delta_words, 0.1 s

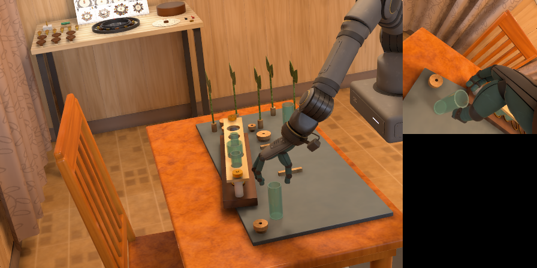R 99 722 1205, 0 100 0, -99 0 14, 48, tips 13 9 105, 18 69 106, 3 70 105. Base. Camera 845, -5 43 90, 99 11 0

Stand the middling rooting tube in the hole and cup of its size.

R left 1 down 8 open 1t500500500i500500500m500500500 B500500500
